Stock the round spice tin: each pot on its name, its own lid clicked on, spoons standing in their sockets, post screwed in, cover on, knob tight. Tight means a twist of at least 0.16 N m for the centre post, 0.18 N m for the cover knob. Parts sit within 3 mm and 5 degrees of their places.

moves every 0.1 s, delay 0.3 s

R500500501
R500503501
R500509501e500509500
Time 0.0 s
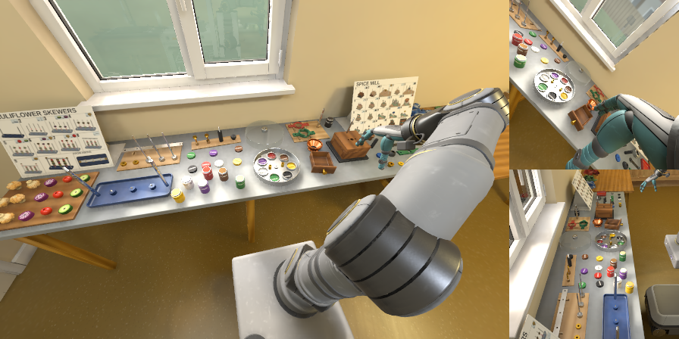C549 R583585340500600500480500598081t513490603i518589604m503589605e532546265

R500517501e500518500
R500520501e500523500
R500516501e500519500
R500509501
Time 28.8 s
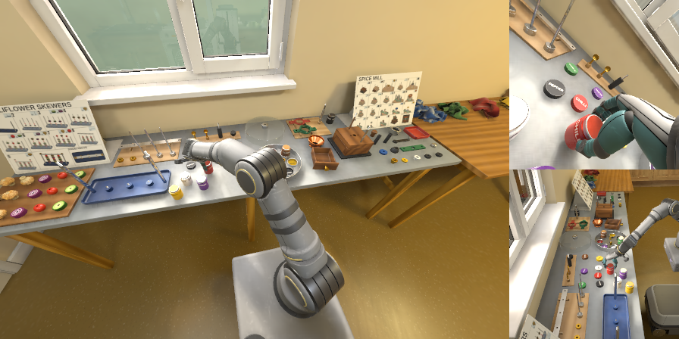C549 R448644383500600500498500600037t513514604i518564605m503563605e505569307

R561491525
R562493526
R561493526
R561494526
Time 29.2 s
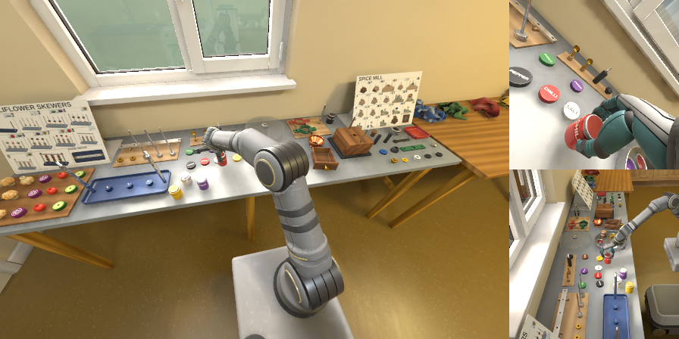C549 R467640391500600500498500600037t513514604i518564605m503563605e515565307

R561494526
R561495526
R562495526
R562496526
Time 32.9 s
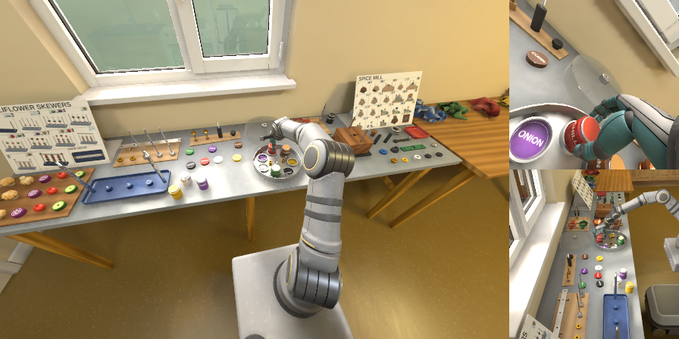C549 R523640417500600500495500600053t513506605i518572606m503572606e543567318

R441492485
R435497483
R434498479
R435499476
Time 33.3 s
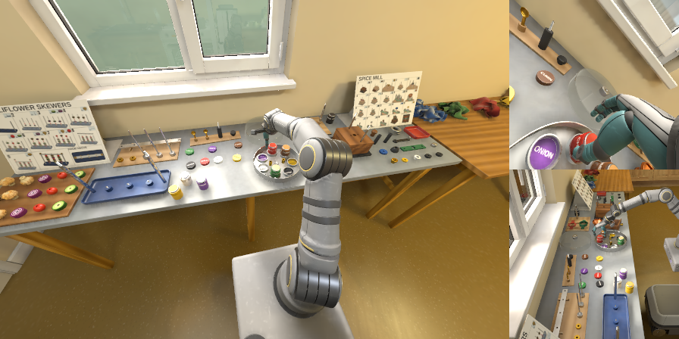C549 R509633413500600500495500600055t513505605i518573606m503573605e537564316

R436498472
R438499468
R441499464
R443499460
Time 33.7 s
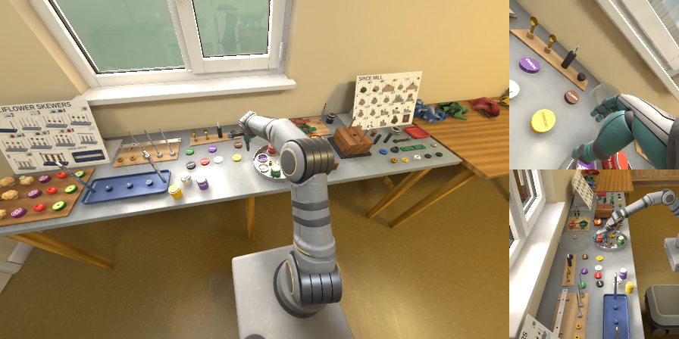C549 R487632405500600500495500600055t513505605i518573606m503573605e526562313

R447498456e482493485
R449499452
R453498450
R455499448
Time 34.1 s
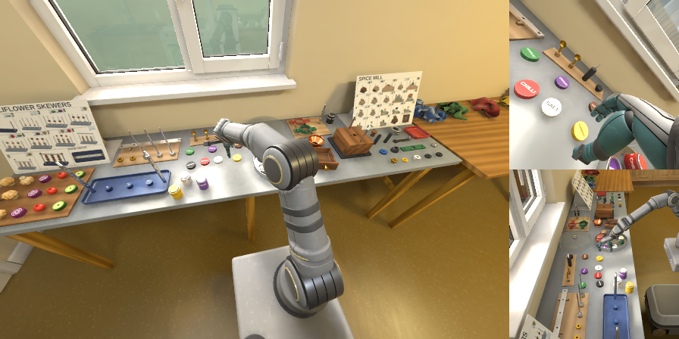C549 R465632389500600500495500600055t513505605i518573606m503573605e518560308

R458499448
R462501451
R471507461
R481511475
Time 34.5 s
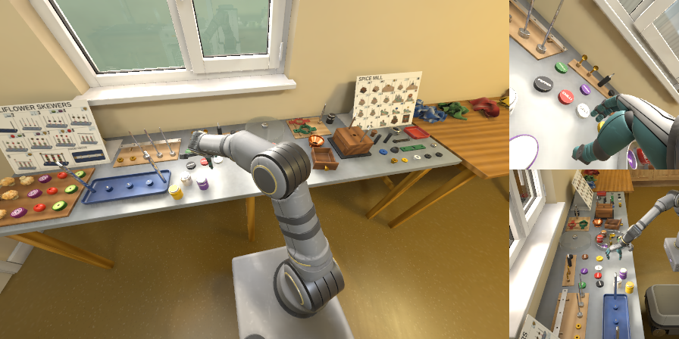C549 R449635371500600500497500600055t513505605i518573606m503573605e510561299

R491512487
R497510495
R500506499
R501504501
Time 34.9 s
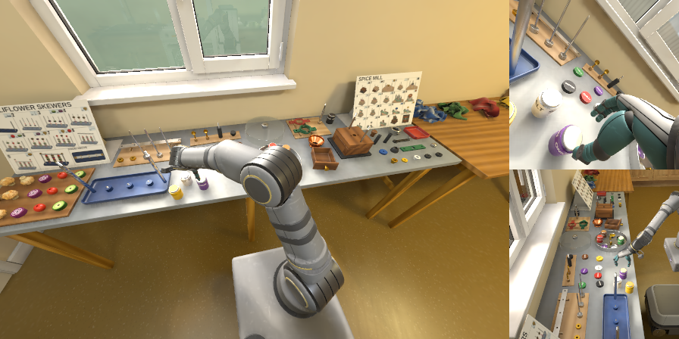C549 R442638362501600500497500600055t513505605i518573606m503573605e507561296

hold
hold
hold
R501499500
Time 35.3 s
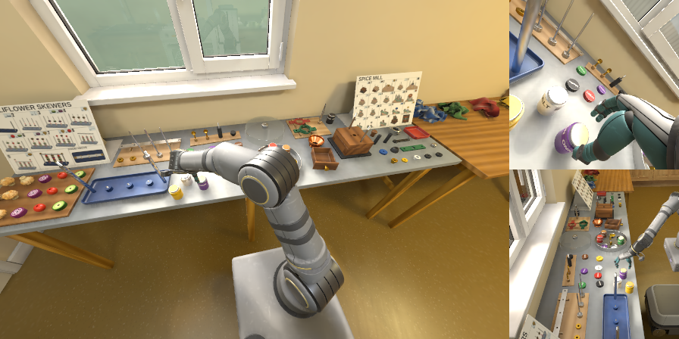C549 R442640362500600500497500600055t513505605i518573606m503573605e506562297

hold
hold
R501499500
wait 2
R501506500
R501514500
R501521500
R501523500
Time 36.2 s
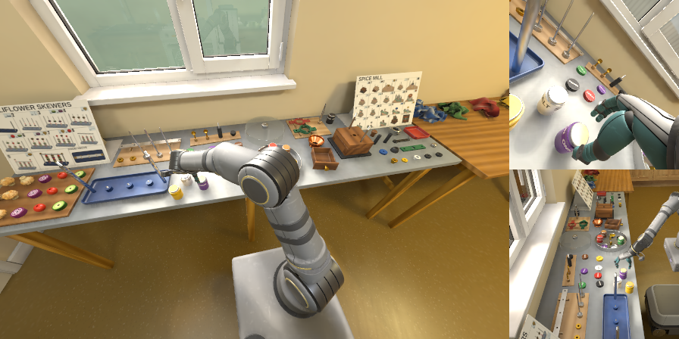C549 R442640362500600500497500600055t513505605i518573606m503573605e506562297

R501519500
R501513500
R501507501
hold
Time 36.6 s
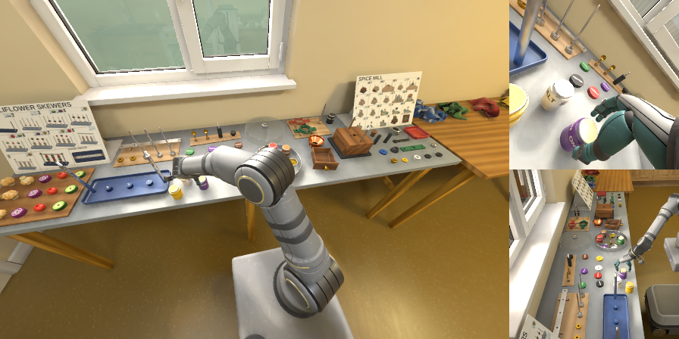C549 R442648362501600500497500600055t513505605i518573606m503573605e504564298

hold
hold
R501500500
hold
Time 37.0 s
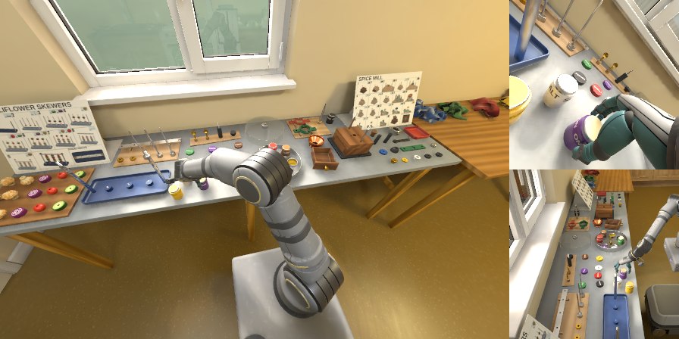C549 R442650362500600500497500600055t513505605i518573606m503573605e503564298

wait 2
Rt500503500i500499500m500497500
Rt500505500i500496500m500495500
hold
Rt500504500i500496500m500495500
Rt500504500i500496500m500495500
Rt500504500i500496500m500495500
Rt500504500i500495500m500495500
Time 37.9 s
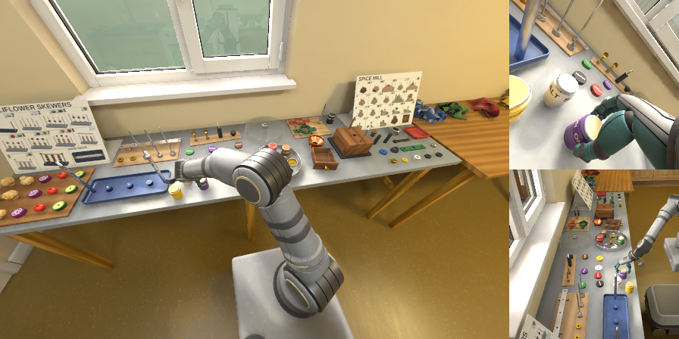C549 R442650362500600500497500600047t513509605i518570606m503569606e503564298

Rt500504500i500495500m500494500
Rt500501500i500499500m500499500
Rt500509499i500495499m501498499
Rt501517497i500491498m501496498
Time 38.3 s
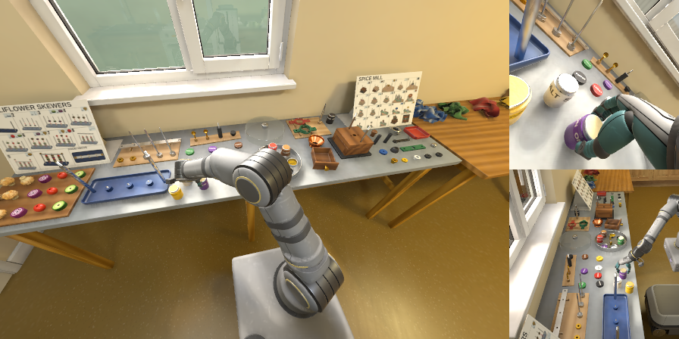C549 R442650362500600500497500600039t513512605i518565606m503563606e503564298

Rt501522495i499487497m501493497
Rm500493498
Rt501522495i499486497m500491498
hold
R502495501
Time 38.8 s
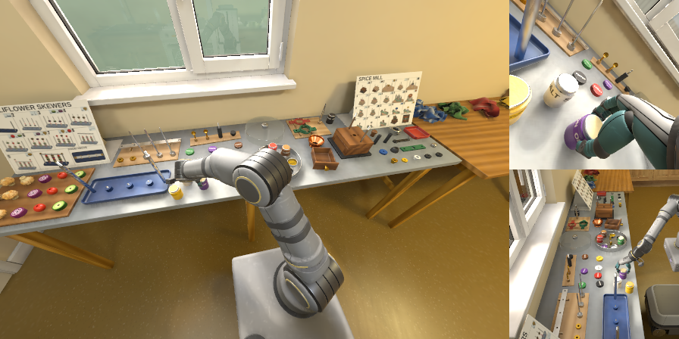C549 R442650362500600500497500600037t513514604i518564605m504563605e503564298

R504486501
R514479502500498501500
R532475505500494501500
R549477508500491500500
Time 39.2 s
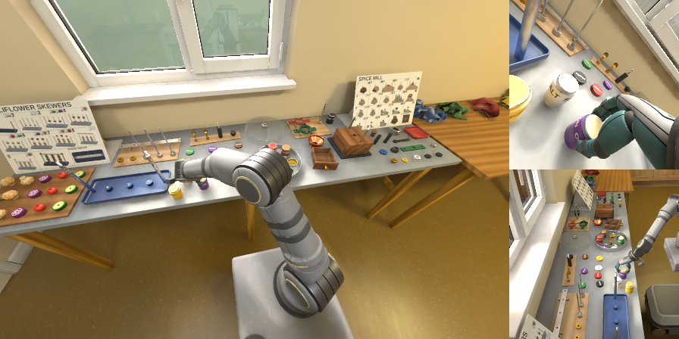C549 R442649362500600500497500600037t513514604i518564605m503563605e504564298

R562481510500488500500
R568486512500486500500
R570490515500485500500
R568492521500484500500
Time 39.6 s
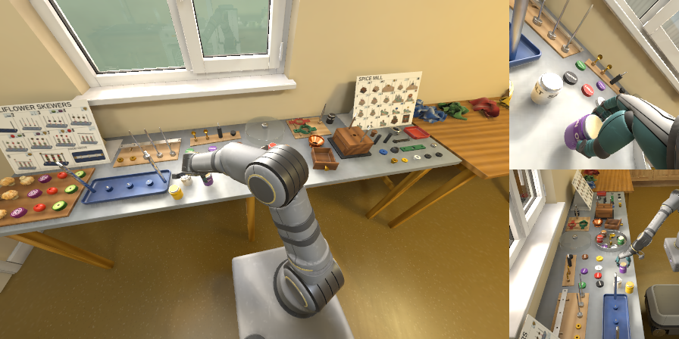C549 R453642364500600500490500600037t513514605i518564605m503563605e514557293

R565493529500483499500
R561494538500483499500
R557494545500483499500
R553494551500483500500e545518535
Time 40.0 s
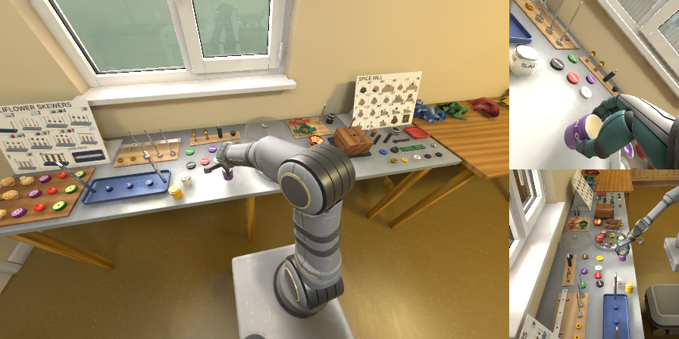C549 R476638369499600500473500596037t513514604i518564605m503562605e526552289

R549493555500484500500e547526540
R545494556501485501500e544532541
R541497554501487501500
R534502544501491500500
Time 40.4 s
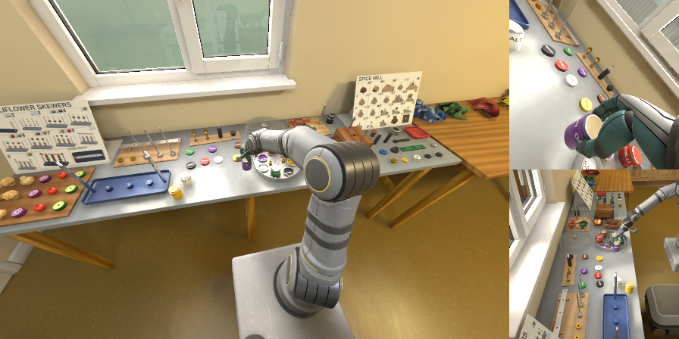C549 R495637384501600499454501589037t513514604i518564605m503562605e539557299

R523508530500494500500
R513511516
R505511507
R502508503
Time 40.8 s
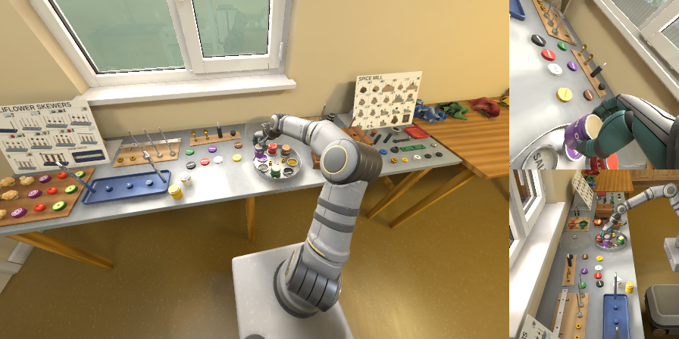C549 R508636401500600500442500581037t513514604i518564605m503562605e549568311

Rt503521495
R500502500
hold
hold
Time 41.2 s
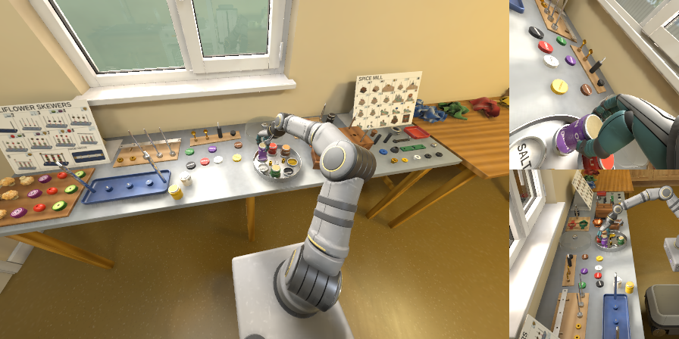C549 R510639404500600499441500580037t513514604i518564605m503562605e550571313

hold
hold
hold
Rt500521495
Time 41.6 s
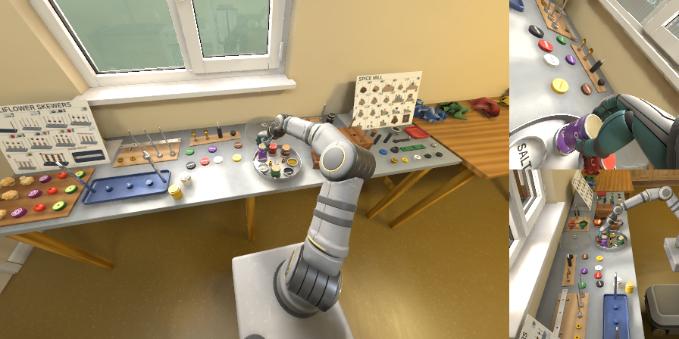C549 R510640404500600500441500580036t514514604i518564605m503562605e550571313

R500500500
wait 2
R500506500
R501512500
R501516500
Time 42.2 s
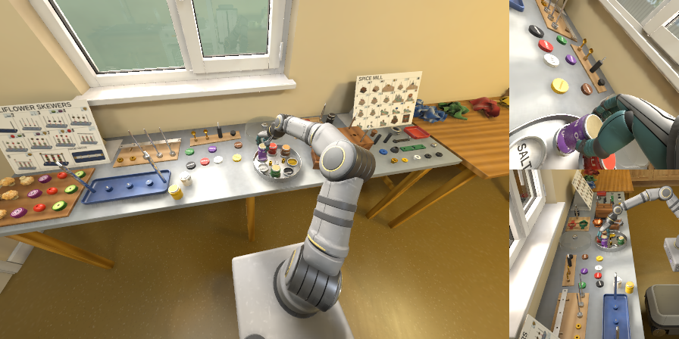C549 R510640404500600500441500580036t514514604i518564605m503562605e550571313

R501517500
R500516500
R500514500
hold
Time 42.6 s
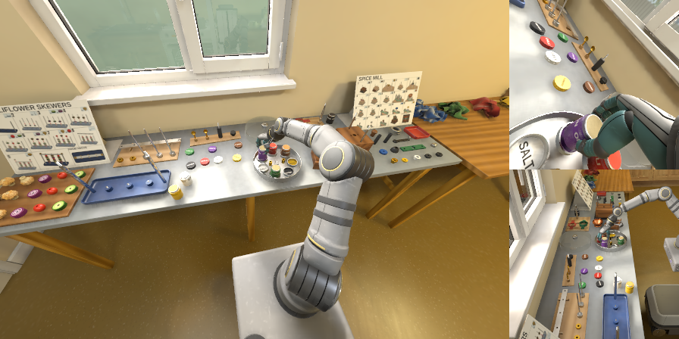C549 R510645404500600499441500580036t514514604i518564605m503562605e550572314

hold
R501501500
hold
hold
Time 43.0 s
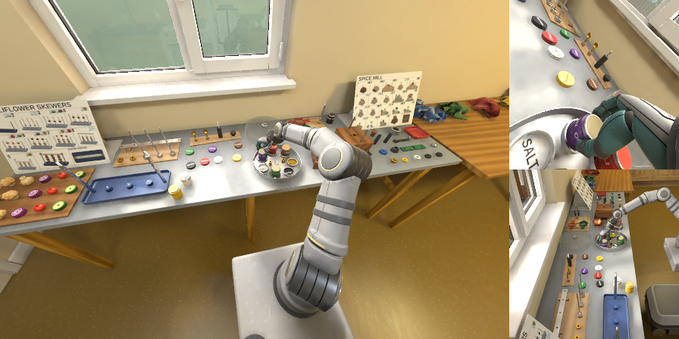C549 R510648404500600500441500580036t514514604i518564605m503562605e550573315

Rt500511498i500493499m500496499
Rt500499500i500499500m500499500
Ri500501500m500501500
R500501500500501500500t500499500i500502500m500502500
Rt500499500i500503500m500503500
R500498500t500498500i500503500m500503500
R500490500t500493500i500508500m500509500
R499482500500499500500t499494500i500506500
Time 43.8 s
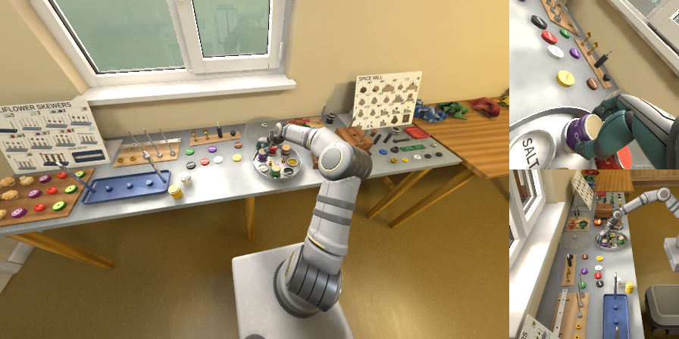C549 R510649404500600500441500581041t514511604i518566605m503564605e550573315

R494475498500500500500t499496500
R487473494500502500500m501502500
R471476488500505500500
R457481482500507500500
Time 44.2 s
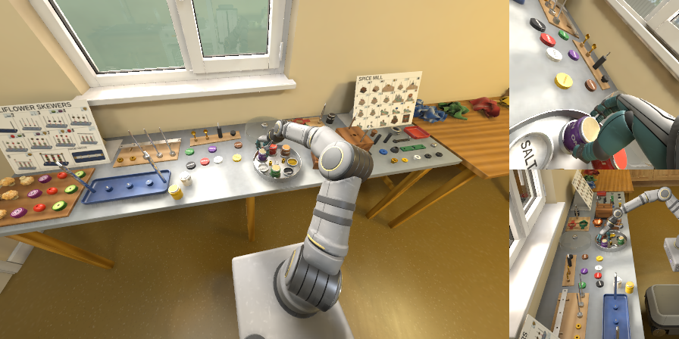C549 R509643403500600500441500581055t513506605i518573605m503573605e550572314

R445487478500510500500
R441491475500511500500
R439494474500512500500
R439496474500513500500
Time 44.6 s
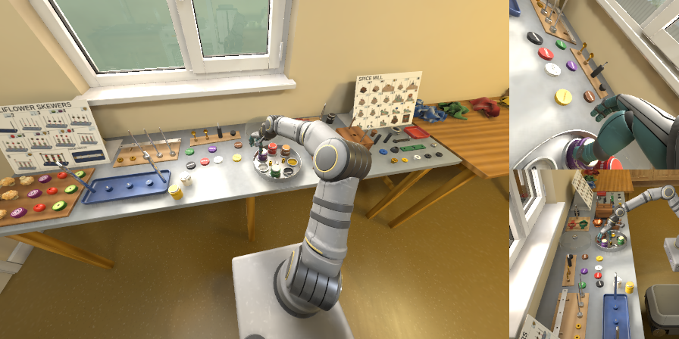C549 R497637398500600500447500585055t513505605i518573605m504573605e541565309

R438498474500514500500
R438498474501514500500
R438498474501515500500
R438498474501515500500
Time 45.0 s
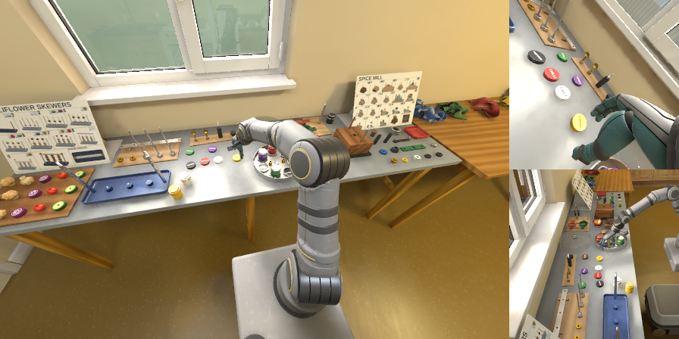C549 R476636390500600499460501592055t513505605i518573605m504573605e526560304

R438498474500514500500
R438499474500514500500e464513497
R438499474500513501500
R439501475501512501500
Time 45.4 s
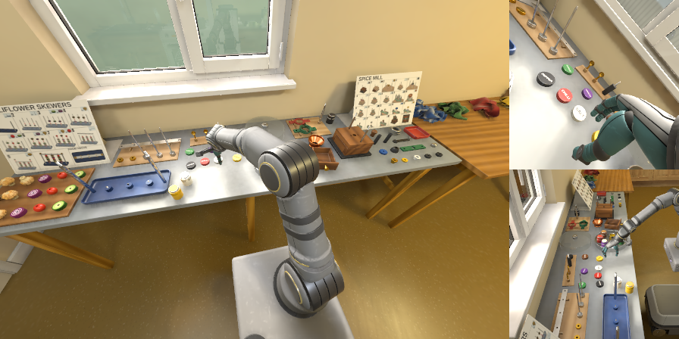C549 R455636381500600500477500597055t513505605i518573605m504573605e511561300

R441502475501511500500
R447504477500509500500
R460507482500506500500
R474509489500504501500
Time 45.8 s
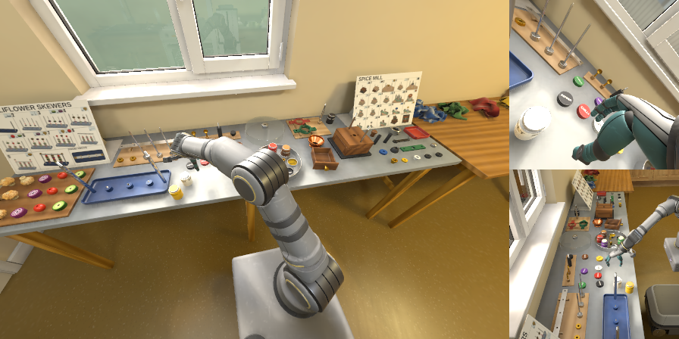C549 R434636372500600500491500600055t513505605i518573605m504573605e499568300

R487509495
R495508498
R499506500
hold
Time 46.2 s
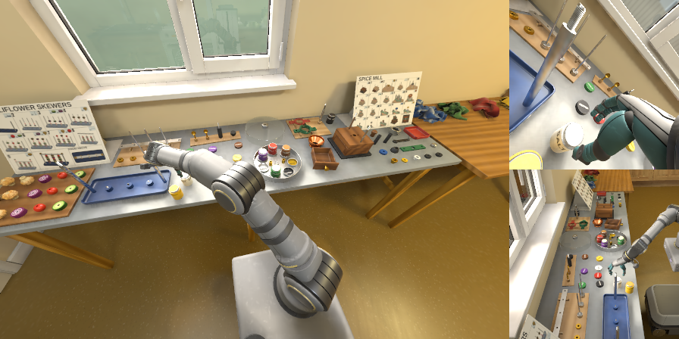C549 R423639368500600500497500600055t513505605i518573605m504573605e491575300

hold
hold
R501500500
hold
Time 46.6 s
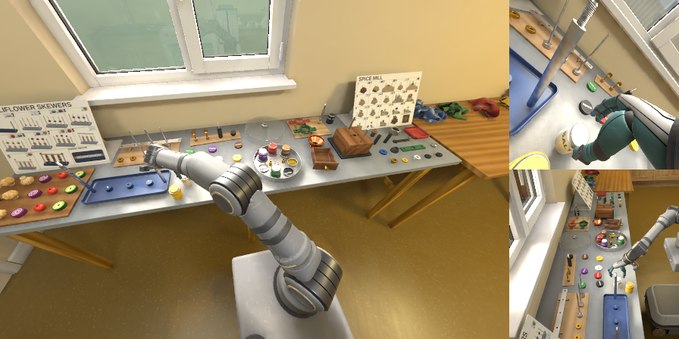C549 R422640367500600500497500600055t513505605i518573605m504573605e490576300

R501503500
R501510499
R501517499
R501522499
R501521500500500500500
R501516500
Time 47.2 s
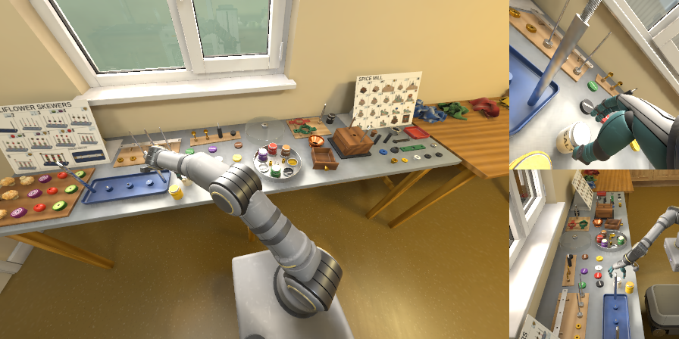C549 R422643367500600500497500600055t513505605i518573605m504573605e490576300

R501510501
R501505501
hold
R501501500
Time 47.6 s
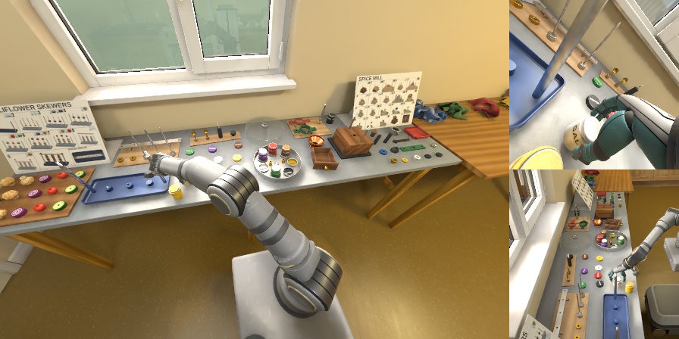C549 R422649367500600500497500600055t513505605i518573605m504573605e489578300

hold
R501500500
hold
hold
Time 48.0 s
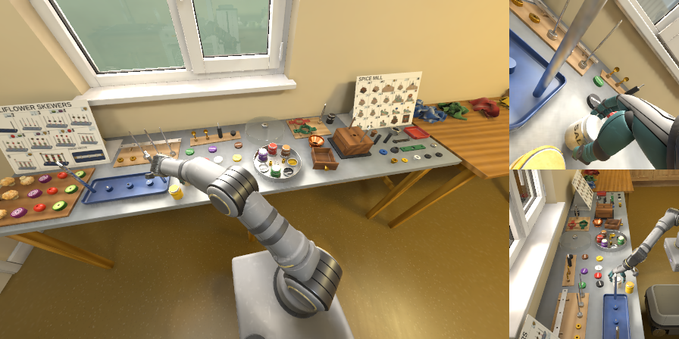C549 R422650367500600500497500600055t513505605i518573605m504573605e488578300

hold
Rt500503500i499497500m500497500
Rt500505500i499495500m500495500
Rt500505500i500495500
Rt500505500i500495500m500495500
Rt500504500i500495500m500495500
Rt500504500i500495500m500495500
Rt500504500i500495500m500495500
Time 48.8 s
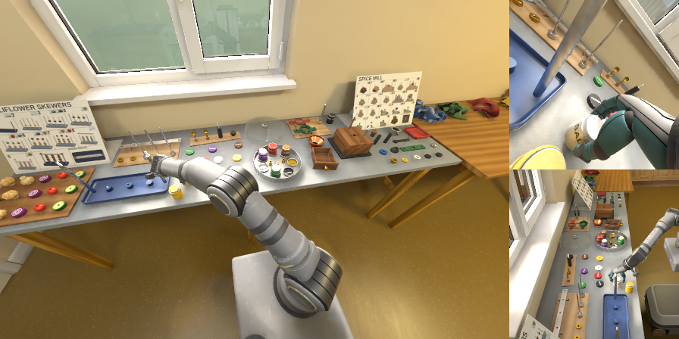C549 R422650367500600500497500600046t513509605i518568605m504568605e488578300

Rt499500500i500499500m500499500
Rt500508499i500496499m500498499
Rt501516497i500491498m500496498
Rt502522496i500488498m500493498
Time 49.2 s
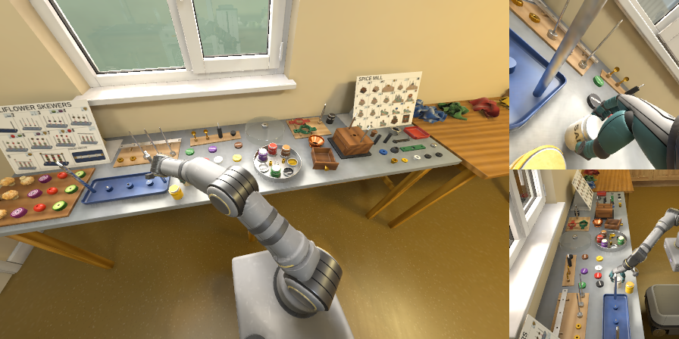C549 R422650367500600500497500600040t513511605i518564605m504564606e488578300

hold
Rt502521495i499486497m500491498
hold
hold
hold
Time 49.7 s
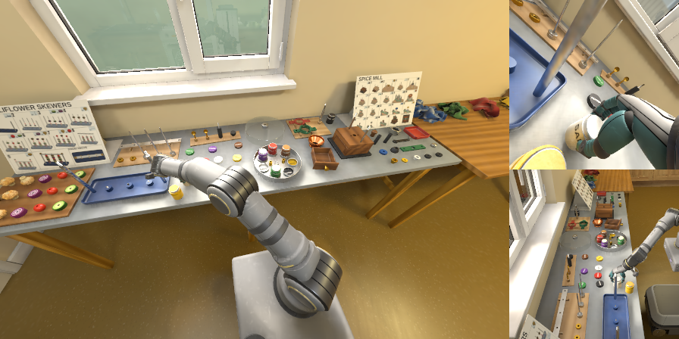C549 R422650367500600500497500600037t513514604i518564605m504564605e488578300

hold
R502499501
hold
hold
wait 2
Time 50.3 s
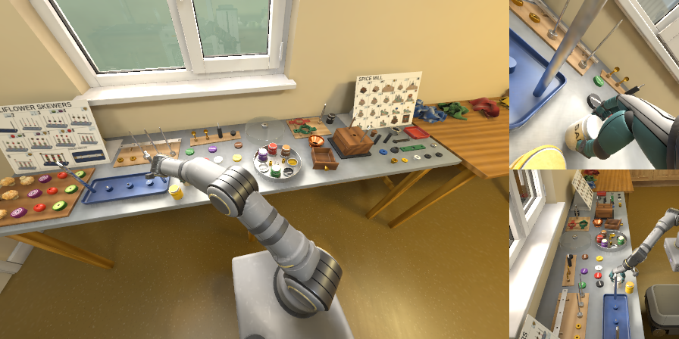C549 R422650367500600500497500600037t513514604i518563605m503563605e489578300

R502493500
R506487501500501500500
R518484504500504500500
R533484508500507500500
R549486511500510500500
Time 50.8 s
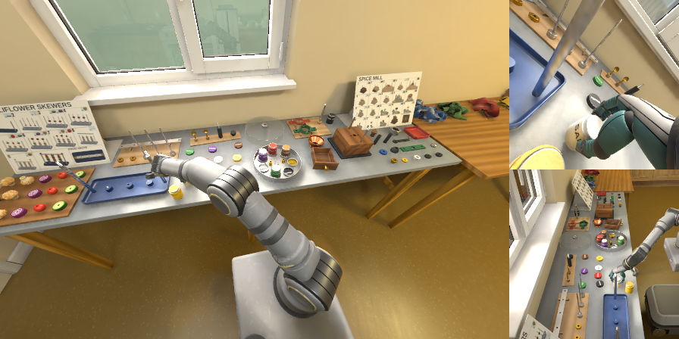C549 R423649367500600500497500600037t513514604i518563605m503563605e489577300

R559487513500513500500
R565488514500516500500
R567490515499518500500t500521496
R568491515499519500500
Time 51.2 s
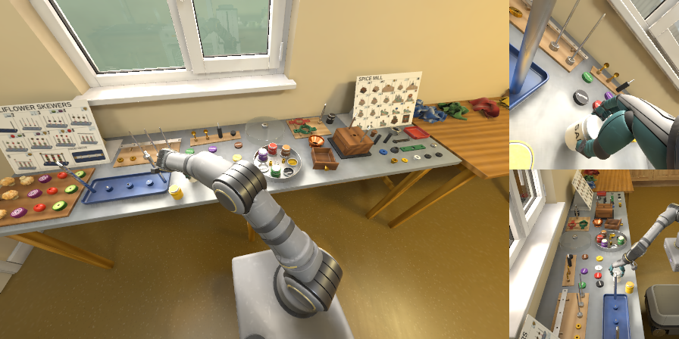C549 R434644370500600500506500600037t513514604i518563605m503563605e496569298

R568492515499519499500
R568491515500520499500
R568491515500520499500
R567492515500520500500
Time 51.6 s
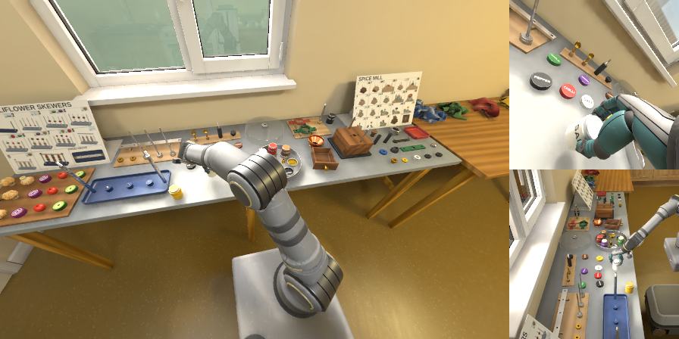C549 R457641375499600500526500596037t512514604i518563605m503563605e504563296

R568492516500519500500
R568493516500518500500
R567493515500517499500
R563495514500515500500
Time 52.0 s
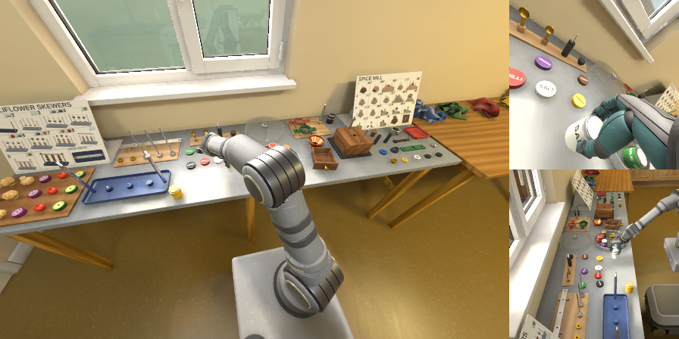C549 R479638380500600500548500588037t512513605i518563605m503563605e510559296

R557498512500513500500
R542503509500509500500
R527508506
R513509503
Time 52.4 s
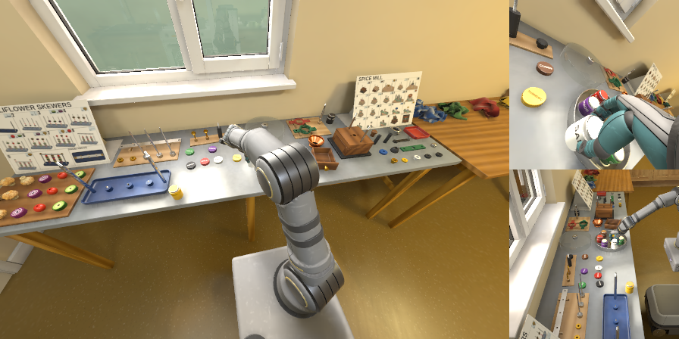C549 R502637385500600500564500577037t512513605i518563605m503563605e515558296

R506508502500501499500t503521495m500492498
R502506501
hold
hold
